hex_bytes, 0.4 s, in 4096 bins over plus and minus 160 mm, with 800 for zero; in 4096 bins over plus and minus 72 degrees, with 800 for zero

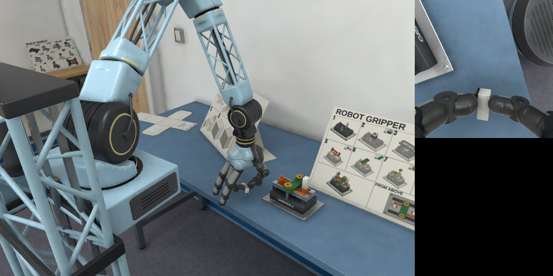R 91 667 947, 0 100 2, -94 1 -33, 11, tips 0 -19 157, 30 99 175, 0 15 160, -30 99 175. Base. Camera 717, -3 44 90, 100 6 0

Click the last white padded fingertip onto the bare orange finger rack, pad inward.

73D8377C184981377FFFF800800800800800800800800800800800800800800800
